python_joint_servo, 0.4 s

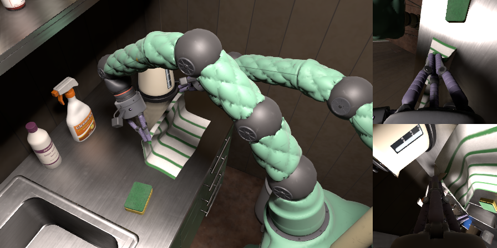R joints -66 76 3 52 21 27 49, 299 615 1087, 1 71 -70, -1 -70 -71, 4. L joints 82 18 3 86 -9 85 -38, 58 622 1074, -19 -52 -84, -66 69 -28, 4. Torso joints 291. Camera -424 252 1857, 58 28 -77, 44 -90 0
right.servo_j([-1.156, 1.319, 0.060, 0.913, 0.375, 0.463, 0.863])
right.gripper.move(0.004)
left.servo_j([1.426, 0.321, 0.060, 1.499, -0.161, 1.486, -0.672])
left.gripper.move(0.004)
torso.move(0.291)

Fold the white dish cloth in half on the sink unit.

right.servo_j([-1.150, 1.377, 0.100, 0.895, 0.412, 0.386, 0.830])
right.gripper.move(0.000)
left.servo_j([1.423, 0.391, 0.100, 1.481, -0.182, 1.387, -0.668])
left.gripper.move(0.001)
